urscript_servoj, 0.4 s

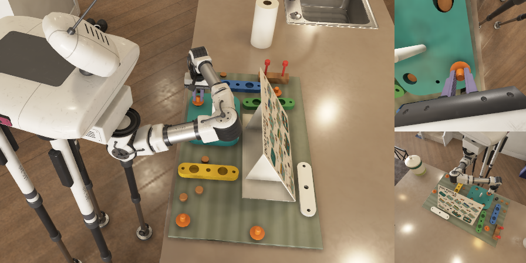R joints -11 106 -84 117 -73 88 24, 373 405 72, 0 0 -100, -97 -25 0, 19. Torso joints 630. Base. Camera 742 -720 1226, -20 62 -76, 95 32 1
servoj([-0.1975, 1.8555, -1.4577, 2.0357, -1.2694, 1.5416, 0.4189])
rq_move(211)
set_torso([0.630])
set_base([0.000, 0.000, 0.0000])

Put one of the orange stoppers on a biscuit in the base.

servoj([-0.1990, 1.8480, -1.4715, 2.0401, -1.2821, 1.5323, 0.4213])
rq_move(223)
